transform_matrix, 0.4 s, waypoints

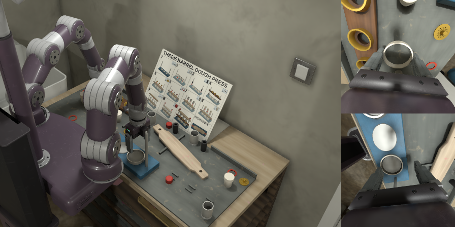R 352 -74 100, 0 0 -100, 100 -9 0, 85. L 472 284 57, 1 0 -100, -100 9 -1, 76. Base. Camera -467 -836 1226, 61 45 -65, 62 -78 4
right matrix: 0.086 0.996 0.002 0.352 0.996 -0.086 0.003 -0.074 0.003 0.002 -1.000 0.100; gripper: 0.085
left matrix: -0.087 -0.996 0.008 0.472 -0.996 0.087 -0.004 0.284 0.003 -0.008 -1.000 0.057; gripper: 0.076
base: 0.000 0.000 0.000

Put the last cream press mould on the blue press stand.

right matrix: 0.036 0.999 0.004 0.430 0.999 -0.036 0.001 -0.090 0.001 0.004 -1.000 0.118; gripper: 0.076
left matrix: -0.087 -0.996 -0.002 0.467 -0.996 0.087 -0.003 0.255 0.003 0.001 -1.000 0.095; gripper: 0.072
